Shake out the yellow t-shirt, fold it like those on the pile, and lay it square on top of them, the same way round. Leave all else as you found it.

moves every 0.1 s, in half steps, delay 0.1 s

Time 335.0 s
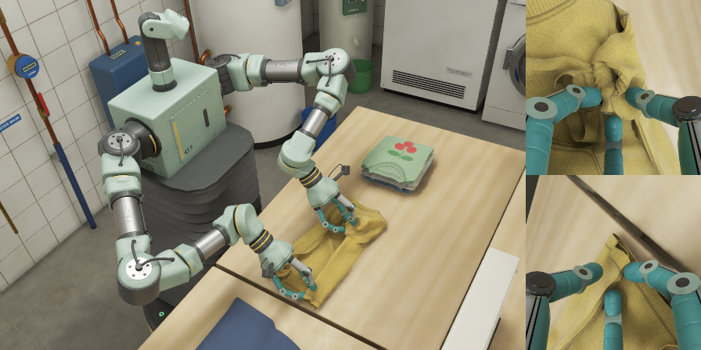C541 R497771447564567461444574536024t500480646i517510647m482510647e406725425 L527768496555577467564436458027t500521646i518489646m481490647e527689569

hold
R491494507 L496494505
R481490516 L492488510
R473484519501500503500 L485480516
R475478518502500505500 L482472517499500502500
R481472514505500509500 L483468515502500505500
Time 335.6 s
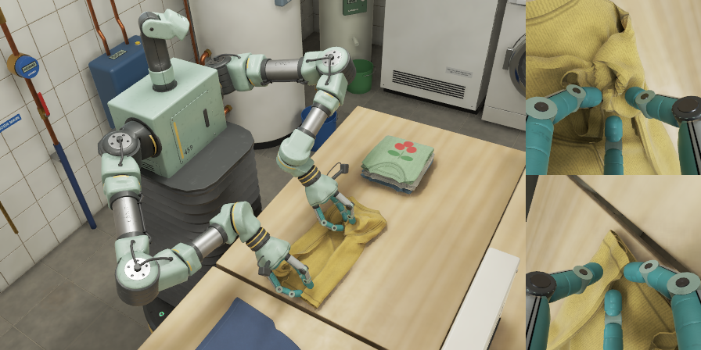C541 R494770449563567462444574536024t500480646i517510647m482510647e405724425 L526766498555577467564436458027t500521646i518489646m481490647e527688569

R487470512508500512500 L487468512505500509500
R488470508510502517500 L489470511508500512500
R491472507510500517500 L490470509507500514500
R493470506510500517500 L493474508507500514500
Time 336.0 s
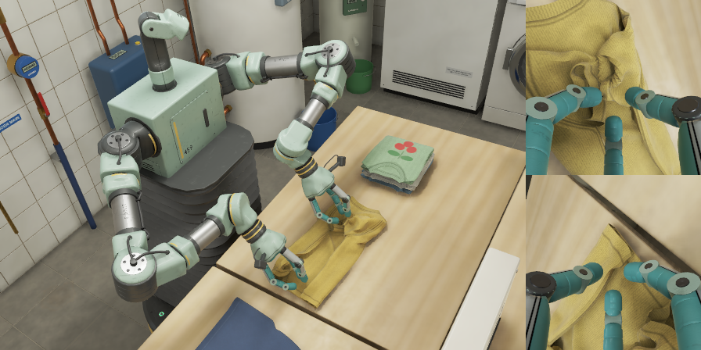C541 R491766450559573464439568540024t500480646i517510647m482510647e405719424 L523761500551580469567440457027t500521646i518489646m481490647e527684572

R493470506508500516500 L493476506508500512500
R496472505509500515500 L496480505506500511500
R498476504508500512500 L497482503505500509500
R499482502505500509500 L497488501
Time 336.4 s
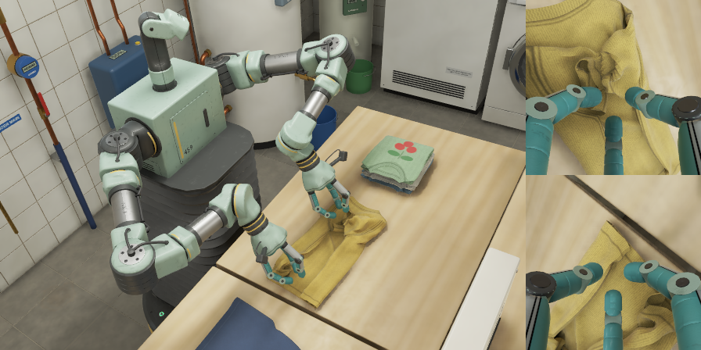C541 R490761451551580469432559543024t500480646i517510647m482510647e407712424 L522757501545585472571447454027t500521646i518489646m481490647e527681574

L498492499501500503500
hold
hold
hold
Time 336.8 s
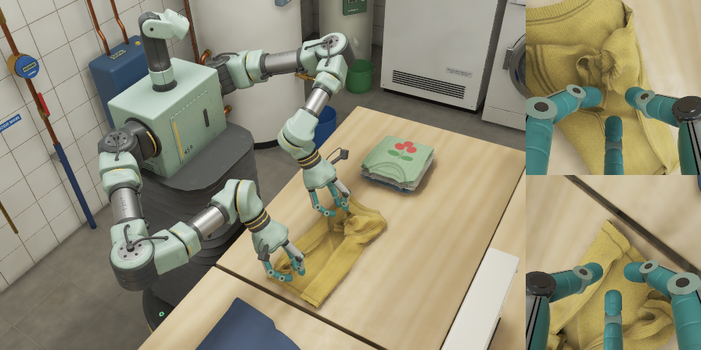C541 R490759451548583471430556545024t500480646i517510647m482510647e408710424 L522756500543587474573450453027t500521646i518489646m481490647e527680574

hold
hold
L500500504
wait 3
R498496506503506499500t500496500i503502500m497502500 L504498502501500503500t500502500i502499500m499499500
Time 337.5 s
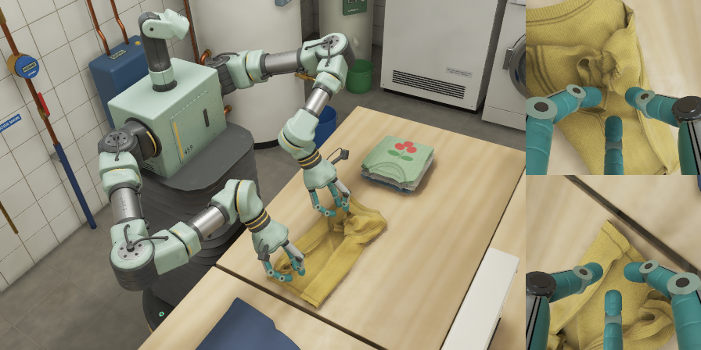C541 R490759451548583471430556545024t500480646i517510647m482510647e408710424 L522757501543587474573450453027t500521646i518489646m481490647e527681575

R495496507505512498500 L507498499504502506500
R494496509507518499500 L512498498506504507500m499499500
R494496509509522499500 L513498499508504507500
R494496509512524498500 L514498502507506509500e500498504
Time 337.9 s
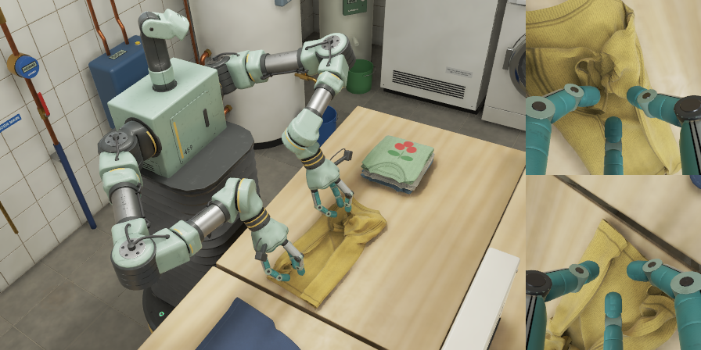C541 R489759452546584470434555552031t500476646i520512647m480512647e409709424 L524757500539589475574453451030t500523646i520488646m481489647e527681575

R493494508512526498500 L515498500509506510500e501500503
R493494508512528498500 L517498500509506510500
R492494510513530499500 L518498499508506512500
R491496511514532497500 L518500499510506513500
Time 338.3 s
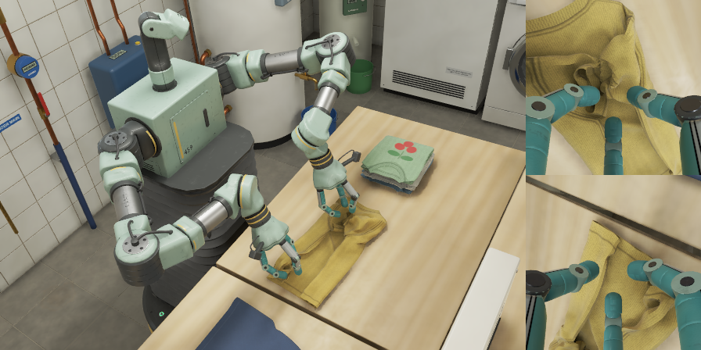C541 R488759453541586469446550568031t500476646i520512647m480512647e411706425 L527757500532592479575462445030t500523646i520488646m480489647e528681576

R491496511516534498500 L518502499509506515500
R491498511516536498500 L518502499512508513500
R492496510516538498500 L518504499511508515500
R492494510516538498500 L516504498511508515500
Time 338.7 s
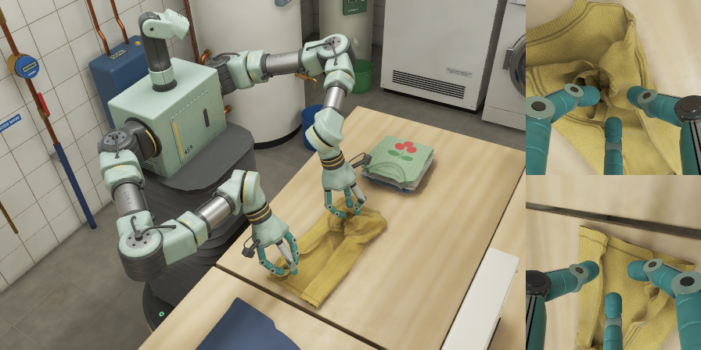C541 R487759455536588469461544581031t500476646i520512647m480512647e413704425 L530758500524596484575471440030t500523646i520488646m480489647e528682576

R490494509518538499500 L516504498511508515500
R489496511518538499500 L513504499512508513500
R491496511519538497500 L512504498512508513500
R491496511517540496500 L507506499511508515500
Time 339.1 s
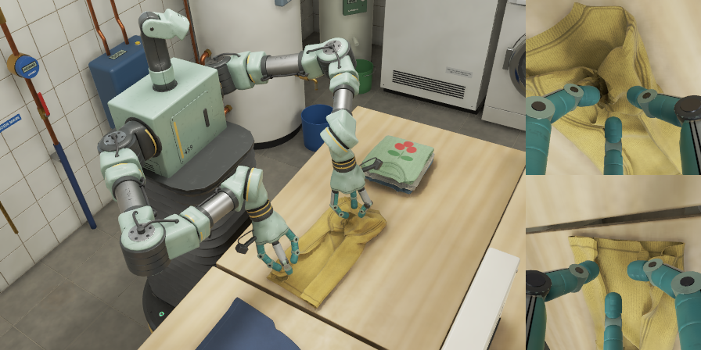C541 R485759456530591471483535592031t500476646i520512647m480512647e415701426 L532759499514599490574483435030t500523646i520488646m480489647e528684574

R489496511517540496500 L507506499511508515500
R489496511518540499500 L504506500510506513500
R489498511518538499500 L503508499507504509500
R489498511518538499500 L502510501
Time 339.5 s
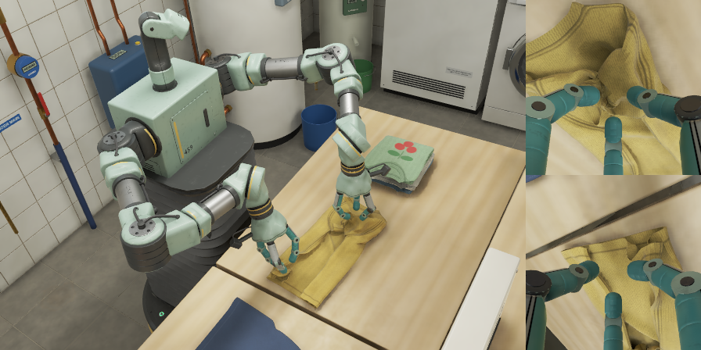C541 R483759458525593474507525597031t500476646i520512647m480512647e416698427 L533761499505600497572494431030t500523646i520488646m480489647e527686570

R489496511516536498500 L500514500501502503500
R489496511516536498500 L499516502501500503500
R489496511516536498500 L497518501
R490496509516534498500 L499518502501500503500
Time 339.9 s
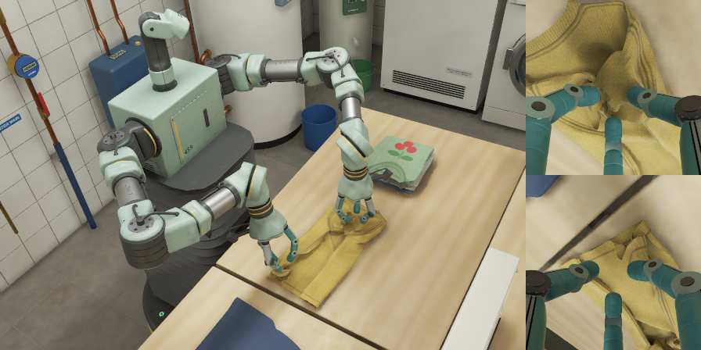C541 R481759460521595479530514594031t500476646i520512647m480512647e416696427 L534764498502600498572497430030t500523646i520488646m480489647e527688568

R490494509514532497500 L501518503
R492494510514530497500 L501518503502500501500
R493494508512528498500 L501518503502500501500
R493494506512526498500 L500518500
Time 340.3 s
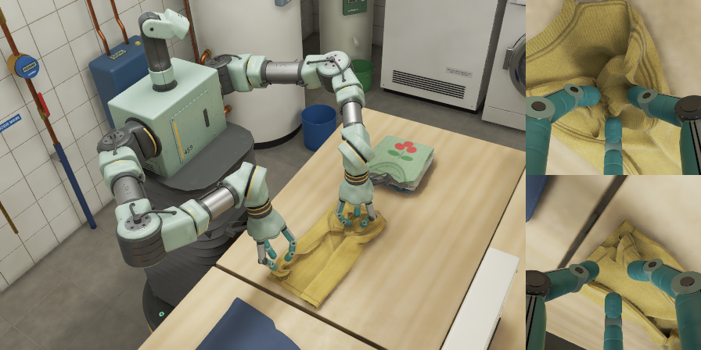C541 R480758461519597484548505587031t500476646i520512647m480512647e414695427 L534767498501600499572498430030t500523646i520488646m480489647e527690568

R493496506512524498500 L500518500501500503500
R493496506510520497500 L499514502
R493496506507518499500 L499510502
R495496507504512500500
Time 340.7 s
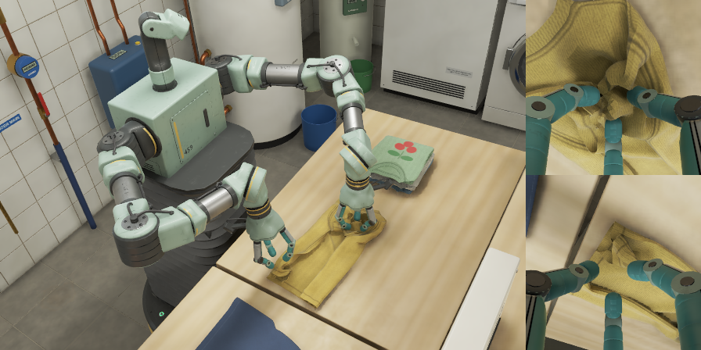C541 R479758462518598487561499580031t500476646i520512647m480512647e413694426 L534771498500600500572500430030t500523646i520488646m480489647e527693566

R496496505
hold
hold
L499502502
L499504502
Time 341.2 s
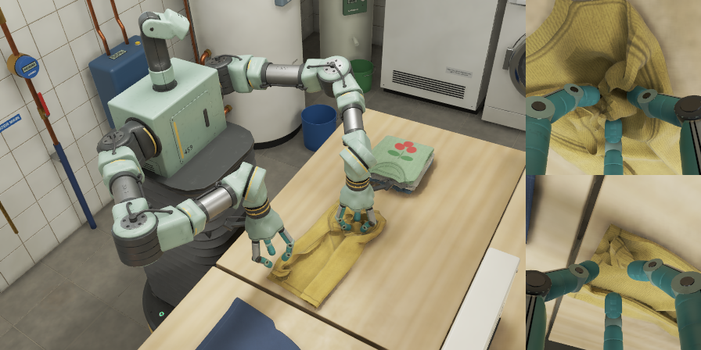C541 R478758462517598488564498577031t500476646i520512647m480512647e413693426 L534771498500600500572500430030t500523646i520488646m480489647e527693566

L498506504
L497504503
hold
Li500500501
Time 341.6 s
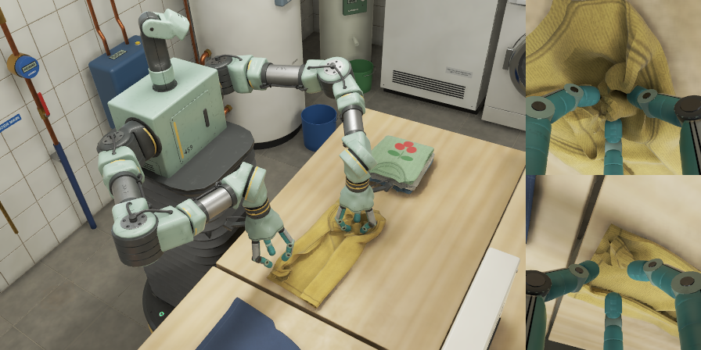C541 R478758462517598488564498577031t500476646i520512647m480512647e413693426 L534773498500600500572500430030t500523646i520488646m480489647e527694566

L497492501500502500500
L497484501
L500476500500504500500m499499500
L500472500500504500500
L500468500500506500500
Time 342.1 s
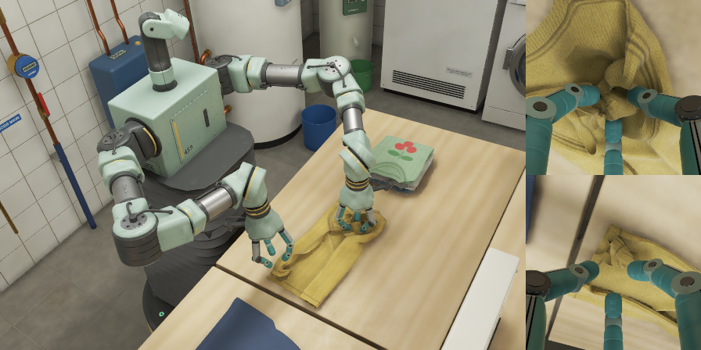C541 R478758462517598488564498577031t500476646i520512647m480512647e413693426 L534771498500600500571500429030t500523646i520488647m480489647e527693566

L499466502500506500500
L499468502500506500500
L499472502500508500500
L502476501500518500500
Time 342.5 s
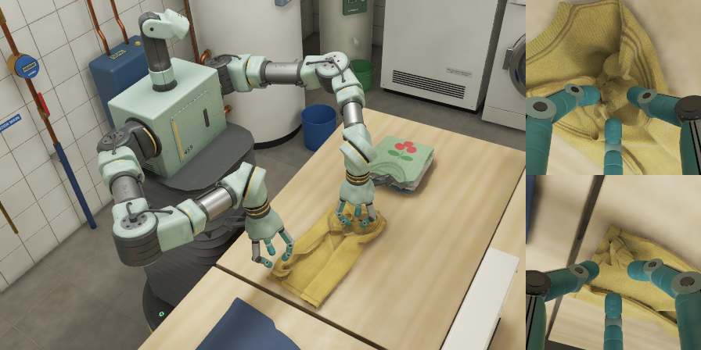C541 R478758462517598488564498577031t500476646i520512647m480512647e413693426 L534766498500600500568500427031t500523646i520488647m480488647e526690566

L503478499500530500500
L503480497500540500500
L502482494500544500500
L503482493500546500500
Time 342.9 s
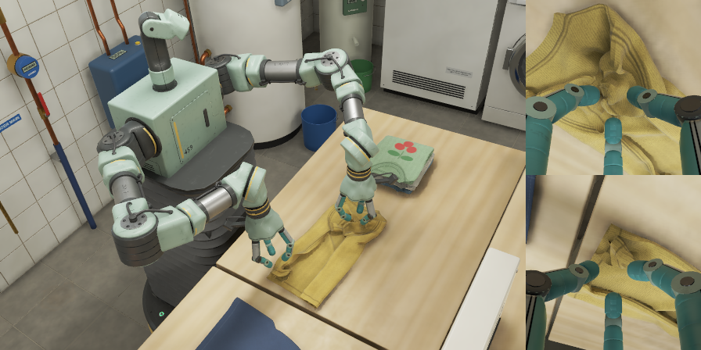C541 R478758462517598488564498577031t500476646i520512647m480512647e413693426 L535762497500600500553500415031t500523646i520488647m480488647e525687565

L502484490500546500500
L503484488500544500500
L503486488500544500500
L503488486500542500500
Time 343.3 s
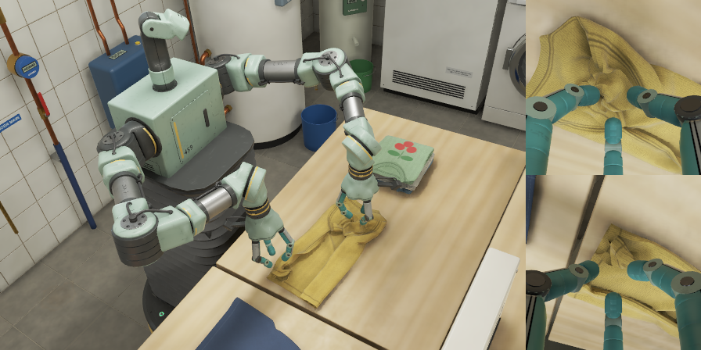C541 R478758462517598488564498577031t500476646i520512647m480512647e413693426 L535759495500600500530500405031t500523646i520488647m480488647e524686564

L502490484500540500500
L505492483498538499500
L506494481498536499500
L505496483500534500500
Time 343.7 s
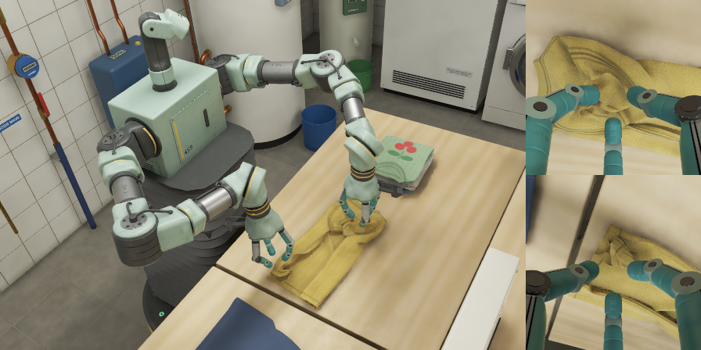C541 R478758462517598488564498577031t500476646i520512647m480512647e413693426 L536758491500600500502500400031t500523646i520488647m480488647e522686559

L503496486500530500500
L503496488500526500500
L504496491500522500500
L502496494500514500500
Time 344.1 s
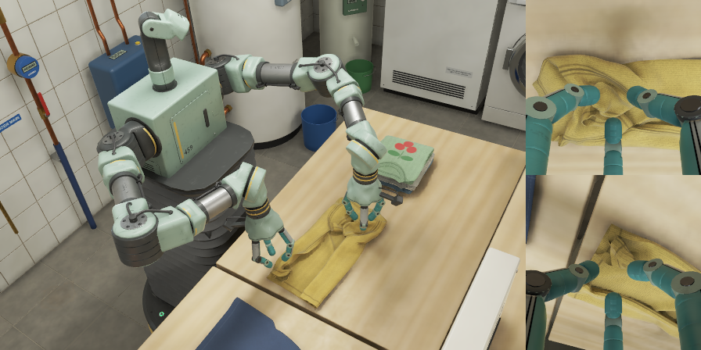C541 R478758462517598488564498577031t500476646i520512647m480512647e413693426 L537757489500600500485500401031t500523646i520488647m480488647e521686556

hold
hold
hold
R501498503
R503498503500498500500 B500500498
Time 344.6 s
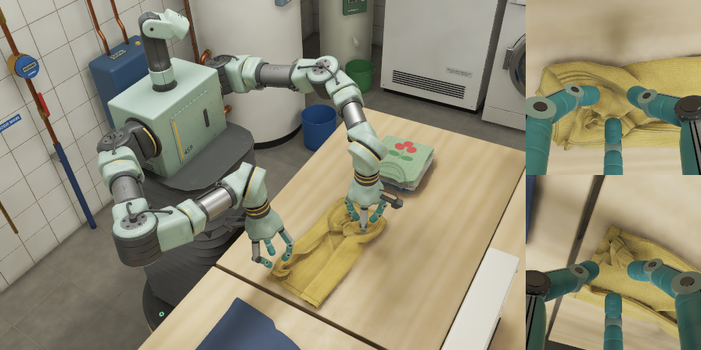C541 R478758462517598488564498577031t500476646i520512647m480512647e413693426 L538757487500600501479500402031t500523646i520488647m480488647e520687555

R504498506 B500501496
R508496507500496500500 B500502493
R511496509 B500502491
R515496510500496500500 B499502490
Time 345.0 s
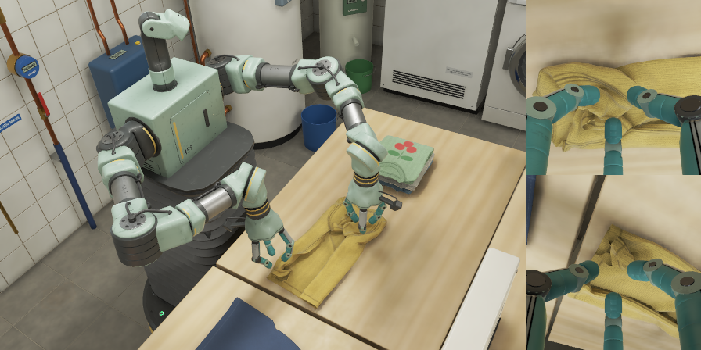C541 R478758462517598488564498577031t500476646i520512647m480512647e412693427 L537757486500600500478500403031t500523646i520488647m480488647e520687554

R515496510500494500500 B499503488
R516496513500492500500 B499503485
R520496515498492499500 B500504483
R524498514500492500500 B500504483
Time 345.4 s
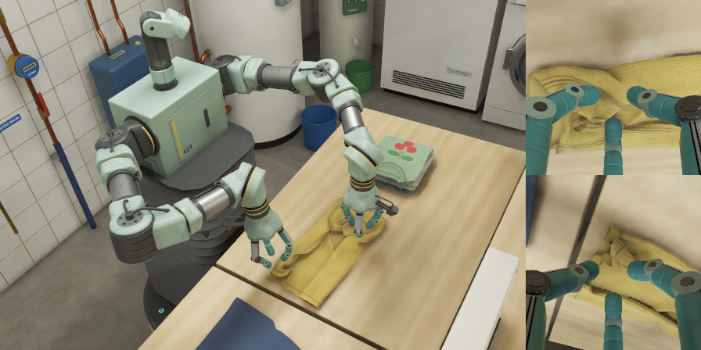C541 R478758462517598488564498577031t500476646i520512647m480512647e411694429 L534757482500600500474500403031t500523646i520488647m480488647e520687551

R526498515500492500500 B500504481
R527498518500490500500 B499504480
R527498518499490497500 B499505478
R529498518499490497500 B499505477
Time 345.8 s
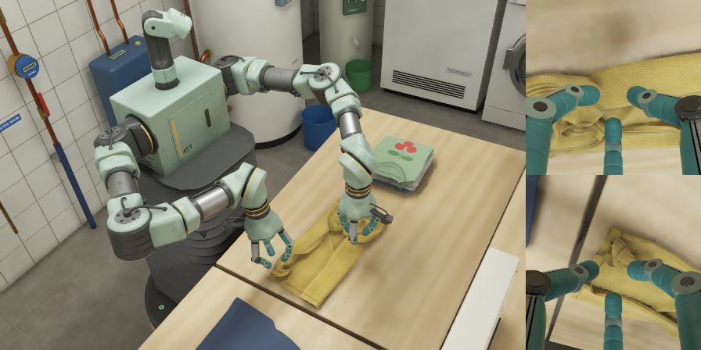C541 R478758462517598488564498577031t500476646i520512647m480512647e409694431 L530757476500600501468500405031t500523646i520488647m480488647e520687546

R531498519500490500500 B499505477
R533496520500490500500e533518509 B499505476
R533496520500488500500e533518509 B499506476
R533498520500488500500e536512512 B499506476
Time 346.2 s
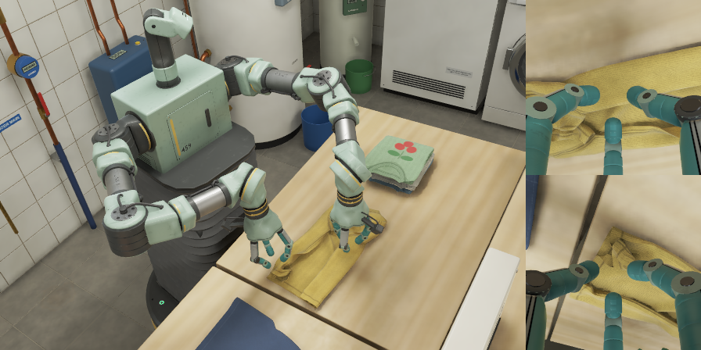C541 R477758462517598488564498577031t500476646i520512647m480512647e405696436 L524757469500600501461500408031t500523646i520488647m480488647e519686539

R533498520500488500500e534508512 B500505476
R533498520500490500500 B500505476
R532496517501490498500 B499505476
R531498519500490500500 B499505477
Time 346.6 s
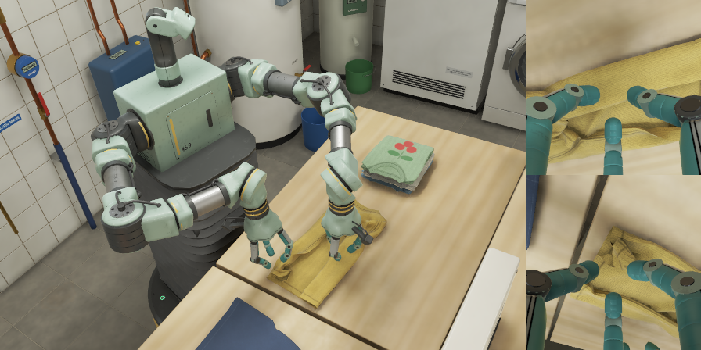C541 R477758461517598488564498577031t500476646i520512647m480512647e404696439 L519757463500600501455500411031t500523646i520488647m480488647e519687534

R529496518498488499500 B499505478
R527496518498490499500 B499505479
R526498515500490500500 B499505480
R526498515500492500500 B500504481
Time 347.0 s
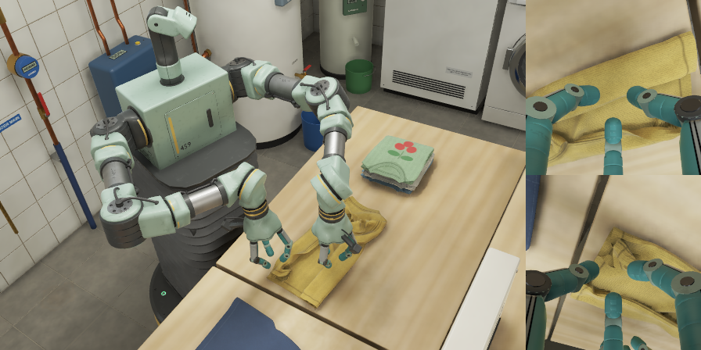C541 R477758461517598488564498577031t500476646i520512647m480512647e402697443 L513757458500600501449500414031t500523646i520488647m480488647e517687528

R523498514500492500500 B500504483
R521498513500492500500 B500503485
R517496511501494498500 B499503487
R515496510501494498500 B499503489
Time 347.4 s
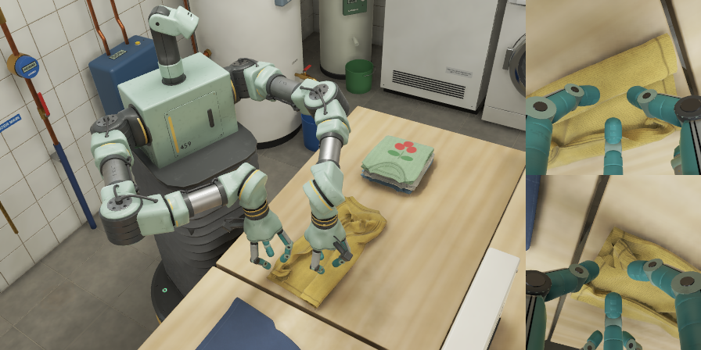C541 R477758461517598488564498577031t500476646i520512647m480512647e401698446 L509757454500600501445500416031t500523646i520488647m480488647e516687524

R511496511 B500502490
R510498508498496499500 B500501492
R507498503 B500501495
R503498503 B500501497
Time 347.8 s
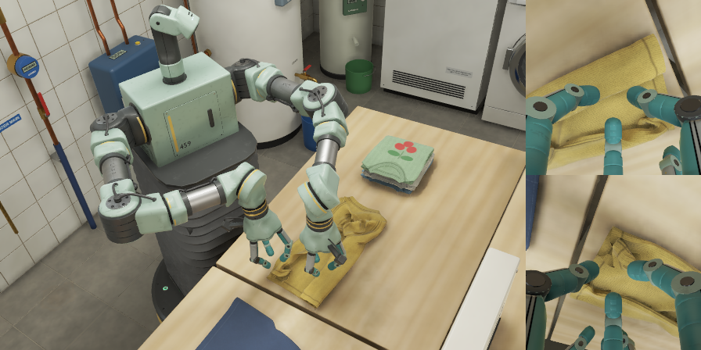C541 R477758461518598488564498577031t500476646i520512647m480512647e400698447 L506757452500600501443500418031t500523646i520488647m480488647e515687522

hold
hold
hold
hold
R497500501503506499500 L495500496
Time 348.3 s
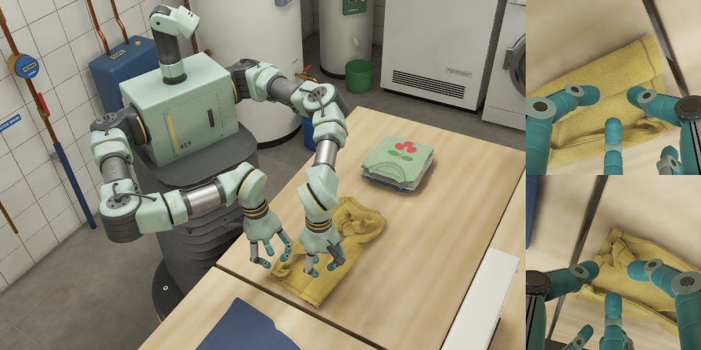C541 R477758461518598488564498577031t500476646i520512647m480512647e400698448 L506757452500600501443500418031t500523646i520488647m480488647e515687521

R497500503503514499500 L491502490501502498500
R495502502505520498500 L484504485
R495504502505524498500 L483506482501504498500
R495506502507528499500 L482508480501504498500
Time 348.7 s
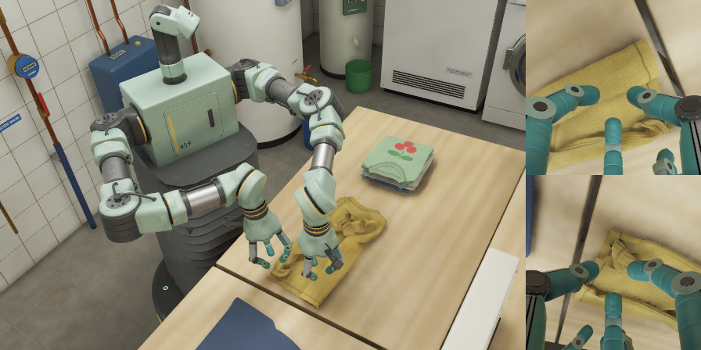C541 R477758462517598489570496571031t500476646i520512647m480512647e400698448 L505758450501600501442501419031t500523646i520488647m480488647e513687519

R497508503509530499500 L483510478503504497500
R497510503510534497500 L485510479503504497500
R495512502510536497500 L486512481502504496500
R494514504510538497500 L489514485502504496500
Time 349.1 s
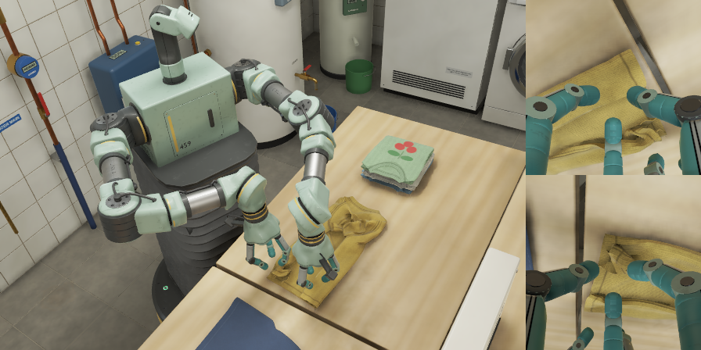C541 R476760462516598491583491555031t500476646i520512647m480512647e399698448 L502760445502600503440503420031t500523646i520488647m480488647e506691514

R494516504510538497500 L489516485502506496500
R497516503510538497500 L491518490
R497518501510536497500 L491520494501506498500
R499518502508526497500 L494520498501504498500
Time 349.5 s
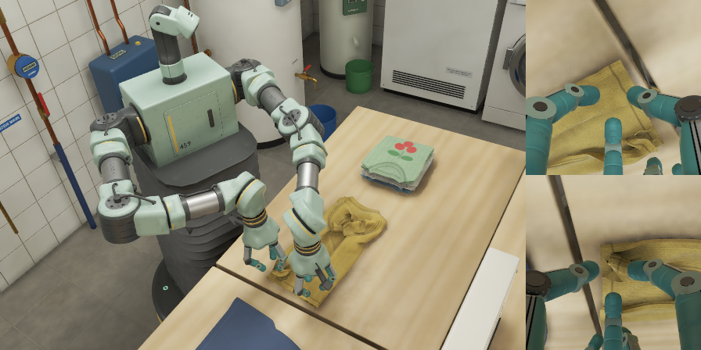C541 R475764462516598493593487534031t500476646i520512647m480512647e399698447 L500764442504600504438505422031t500523646i520488647m480488647e500694511

R498522504505516498500 L496520500
R498522504 L497520501
R500524504 L497522503
R501522503 L497520503
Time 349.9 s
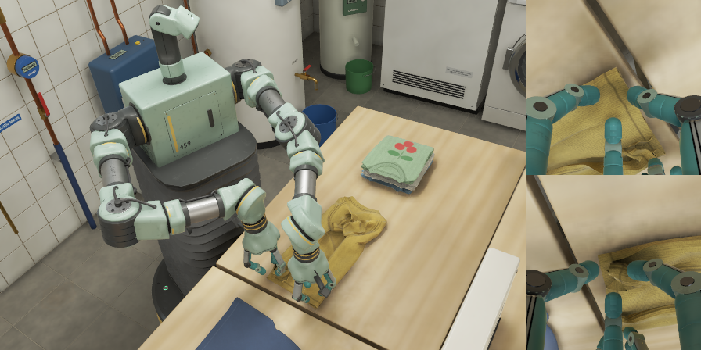C541 R475768462516598494596485524031t500476646i520512647m480512647e398701447 L500768441504600504437506423031t500523646i520488647m480488647e497698509

R501520503 L498520504
R500516500 L500518504
R499512502 L500514504
L498508506
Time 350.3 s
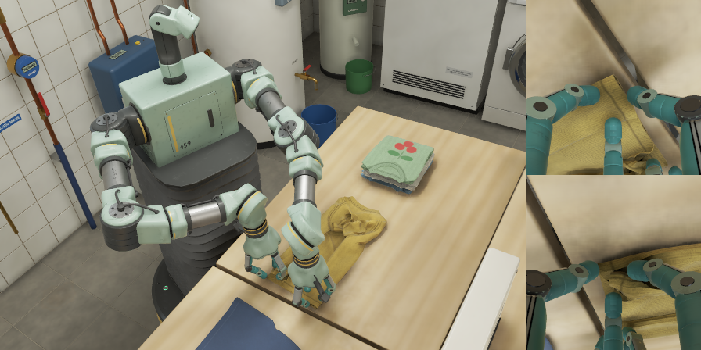C541 R475772462516598494596485524031t500476646i520512647m480512647e399704447 L499772441504600504437506423031t500523646i520488647m480488647e496701509

R499500502 L498502506
R499498502
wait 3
L500496506
L499496508
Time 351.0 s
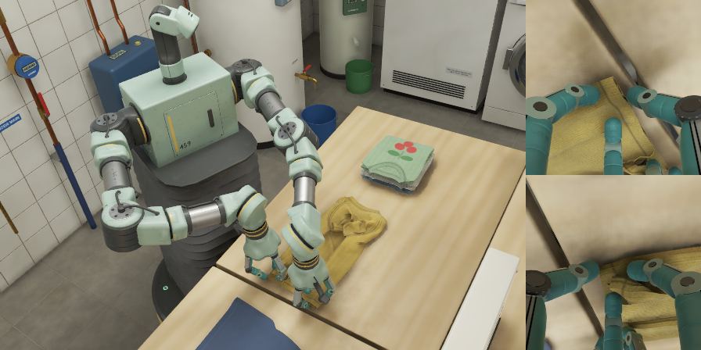C541 R475773462516598494596485524031t500476646i520512647m480512647e399704447 L499773441504600504437506423031t500523646i520488647m480488646e496702509

hold
hold
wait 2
R499500502 L500498506
R501502503 L500502506
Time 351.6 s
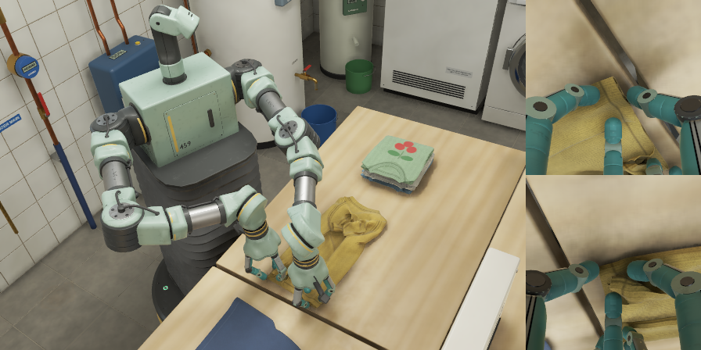C541 R475773462516598494596485524031t500476646i520512647m480512647e399704447 L499773441504600504437506423031t500523646i520488647m480488646e497701509

R501504503 L500504506
R501504503 L500504506
R499504502 L498504506
L500504506
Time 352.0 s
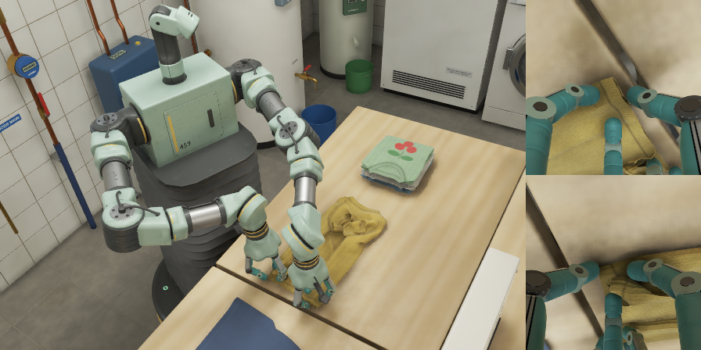C541 R476773462516598494596485524031t500476646i520512647m480512647e399705447 L499774441504600504437506423031t500523646i520488647m480488646e497702509

Rt500500501 L500506506m500501500
Lm500501501
hold
L500504504
Li500500499m499500501
hold
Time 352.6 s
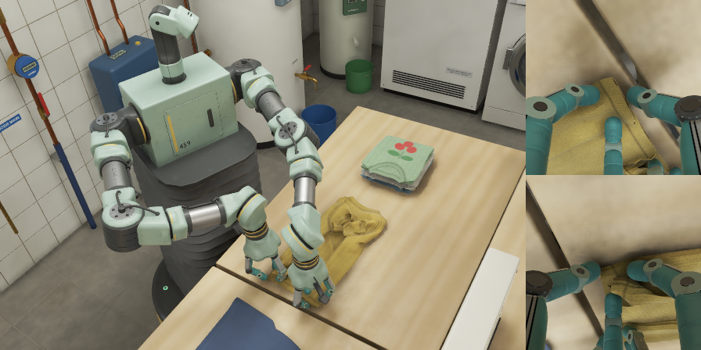C541 R475773462516599494596486524030t500477646i520512647m480512647e399705447 L499774441504600504437506423030t500523646i520488647m481489646e497702509

Rt500499501
Rt500498501
Rt500503501i496497500m504497500 Lt500496500i497501500m502502501
Rt500504501m505497500 Lt500495500i497502500m503502500
Rt500505500i495497500m505497500 Lm503502500
Rt500506500i495497500m505497500 Lt500495500i497502500m503502500
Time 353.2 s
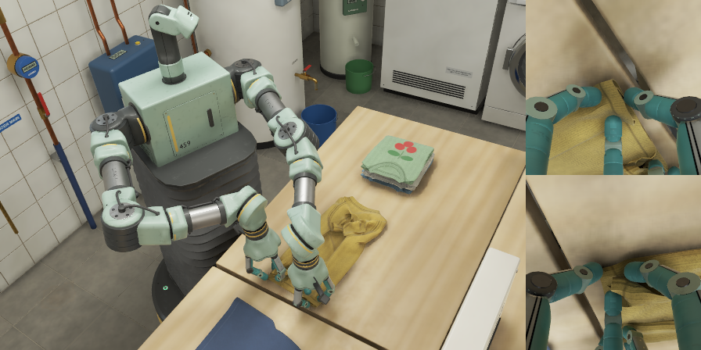C541 R475773462516599494596486524022t500481647i517510647m484509647e399705447 L499774442504600504437506423023t500519646i518490646m483490646e497703509

R501502503t500505500i495497500m505497500 Lt500495500i496502500
Rt500505500i495497499m506497499 Lt500495500m503502501
Rt500505500i495497499m506497499 Lt500495500i496502500
R502502501t500505500i495497500m505497500 L500502504t500495500i496502500m498499501
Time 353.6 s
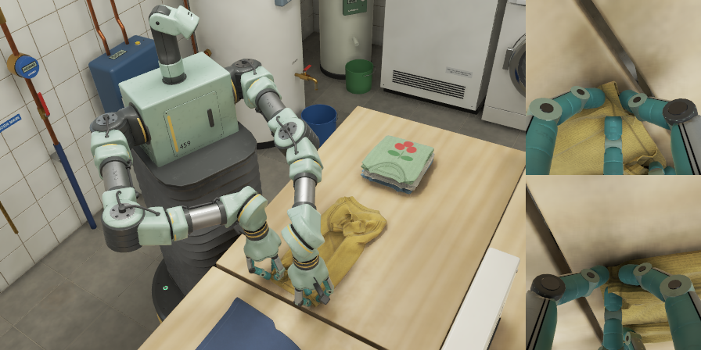C541 R475774462516598494596486524010t500487647i512507647m489506647e399705447 L499774441504600504437506423017t500514647i515491646m485491646e497703509

Rt500505500m504497500 Lt500495500i496502500
Rt500505500i495497500m505497500 Lt500495500i495503500
Rt500505500i494497499m506497499 Lt500495500i495503500
R499504502t500506499i498499499m507496499 Lt500494500i495503500
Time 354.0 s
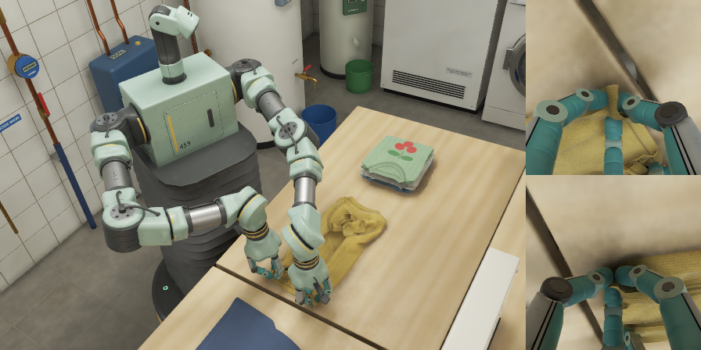C541 R476774462517598494596485524003t500491648i509505648m491505648e399705447 L499774441505600504437506423011t500509647i512493647m484491646e497702509

Rt500504498i495497498m506497497 Lt500493499i494504499
Rt500508496i490494495m511493494 Lt500492499i498502499
Rt500511494i486492492m515491490 Lt500494497i493505496m504502499
Ri486492492 Lt500491494i488508493m509505496
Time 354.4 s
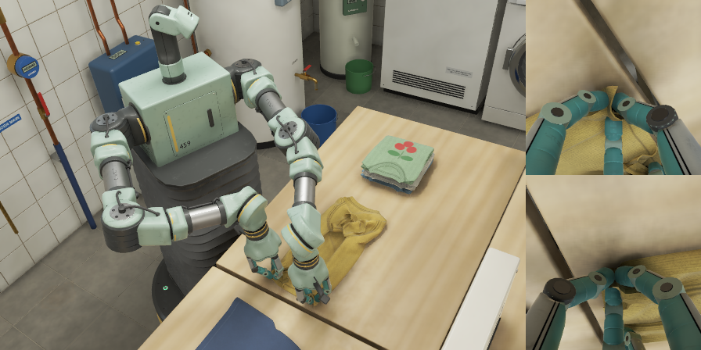C541 R476774462517598494596485524001t500493648i509505648m492505649e399705447 L499774441505600504437506423009t500505649i510492648m484491646e497702509

Lt500489493i485511492m512507495
Rm515491491
hold
Li487510492
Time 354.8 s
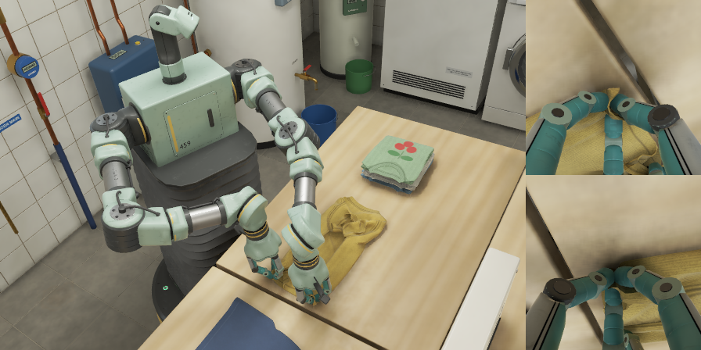C541 R476774462517598494596485524001t500493647i508505647m492505649e399705447 L500774441505600504437506423004t500505647i509493648m488493645e497702509

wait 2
R499498502t500513493i484491490m517489489 L500498506499500502500t500487493i484511490m510506494
R499490502497502501500i483490490m518489488 L500490506498500504500t500486493i484512490m511506494
R500482504 L501482507496500505500
R501474507495500502500 L503476508493500506500
R501466509495500502500 L504470510493500506500
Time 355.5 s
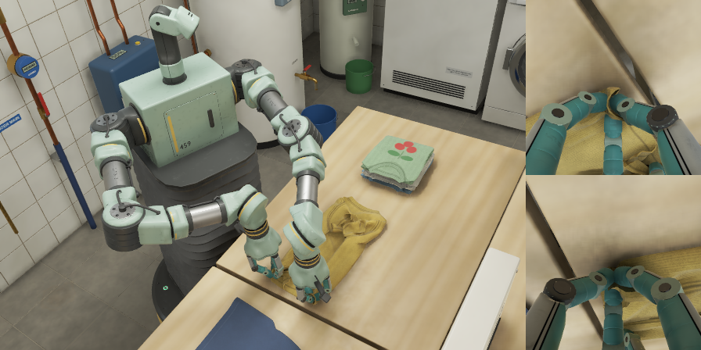C541 R476772462516598493596486523000t500493647i508504647m492505648e399704447 L500772441503600503436504423004t500505648i509492648m488493645e499701510

R501464509493500501500 L504466510493500508500t500487492
R503464508493502501500 L504464510493500508500
R506466507492502503500 L506464511493500508500
R510464508491500505500 L505466513494500509500
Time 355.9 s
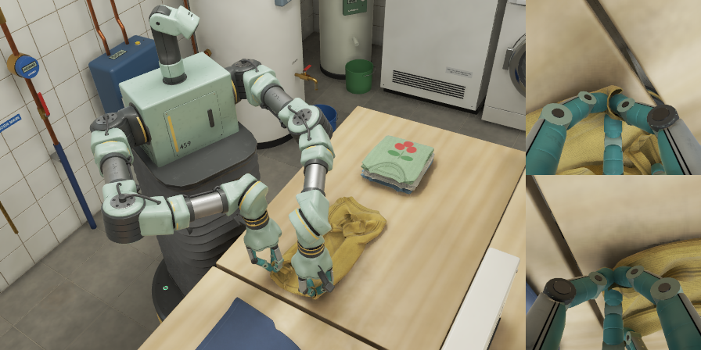C541 R476766463515598489596488524000t500493647i508504648m492504648e401699448 L500767442499600498436497423004t500505647i508492648m488493645e505696513

R509466510490500504500 L509466515494500509500
R508466512490500504500 L507466514494500509500
R507468514490500504500 L507466514494500509500
R509470515491500505500 L509470515495500507500
